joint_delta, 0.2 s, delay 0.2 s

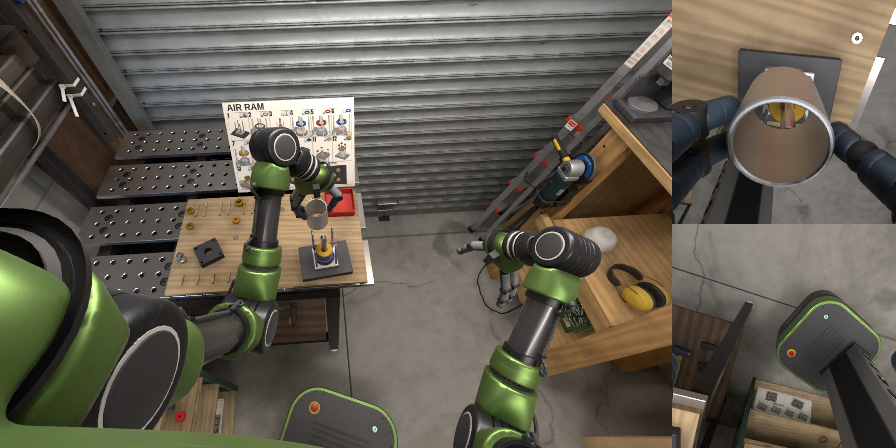R joints 8 5 120 31 -97 139, 500 -224 181, 0 0 -100, -71 -70 0, 126, tips 0 -75 146, 12 74 147, -12 74 147. L joints 6 15 116 39 -109 132, 533 203 230, 1 1 -100, 46 -89 0, 49, tips 0 32 145, 12 -33 147, -12 -33 146. Torso joints 816. Base. Camera 102 20 859, 53 16 -83, 29 -96 0

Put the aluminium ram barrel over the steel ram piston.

R500500499500501500500i500500500m500500500 L466463558492495539485t500484496i500514497m500514497 B500500500
